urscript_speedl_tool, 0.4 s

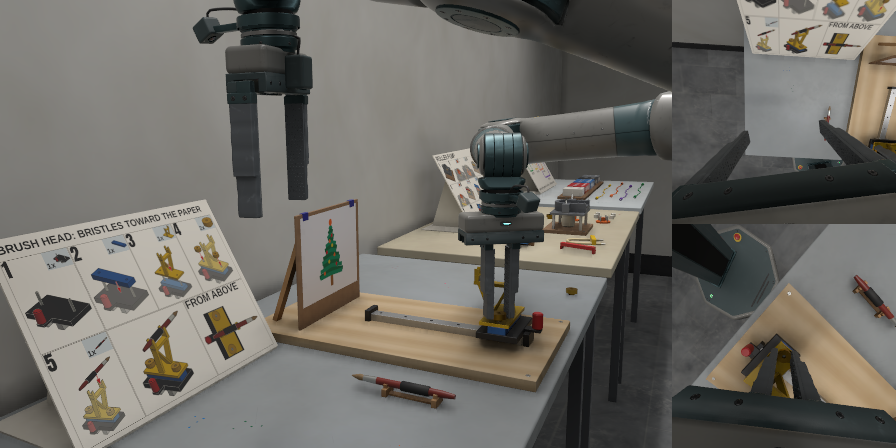R 264 330 986, 0 100 0, -100 0 -8, 24. L -72 94 708, 0 100 0, 31 0 95, 128. Base. Camera 1214, 0 18 98, 100 3 0

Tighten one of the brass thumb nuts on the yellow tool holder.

speedl(in_tool([0.001, 0.000, 0.000, 0.03, -0.04, -0.52]), a=5) # right
rq_move(178) # right
speedl(in_tool([0.000, 0.000, 0.000, 0.00, 0.00, 0.00]), a=5) # left
rq_move(0) # left
set_base([0.000, 0.000, 0.000])
